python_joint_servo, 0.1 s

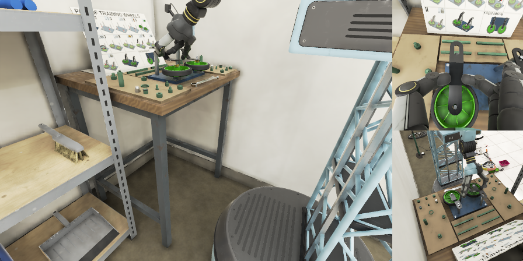R joints 6 34 -5 138 -8 -36 94, 665 -98 907, 69 -8 -72, -8 -100 3, 21, tips 0 -26 158, 30 109 170, 0 18 160, -30 100 173. Torso joints 525. Base. Camera 149 586 1012, 40 -78 -49, -88 -48 3
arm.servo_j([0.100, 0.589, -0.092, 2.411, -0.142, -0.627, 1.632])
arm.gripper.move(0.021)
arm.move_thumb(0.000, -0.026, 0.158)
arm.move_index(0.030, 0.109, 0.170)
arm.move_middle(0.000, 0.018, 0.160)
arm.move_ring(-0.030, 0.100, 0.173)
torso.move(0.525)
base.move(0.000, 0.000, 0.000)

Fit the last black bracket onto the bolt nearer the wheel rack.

arm.gripper.move(0.006)
arm.move_thumb(0.000, -0.022, 0.157)
arm.move_index(0.030, 0.113, 0.167)
arm.move_middle(0.000, 0.011, 0.157)
arm.move_ring(-0.030, 0.103, 0.173)
